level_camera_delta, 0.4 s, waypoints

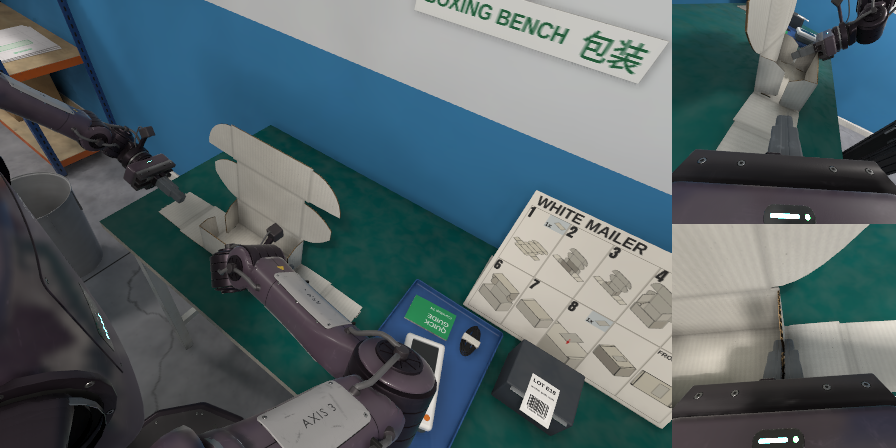R -51 689 486, 41 72 57, 81 0 -58, 2. L -332 659 660, 79 38 -49, -40 -29 -87, 0. Base. Camera 732, 7 74 67, 100 -9 0

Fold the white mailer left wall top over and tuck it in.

R501501500500500500499 L460500540474457552500 B500501500
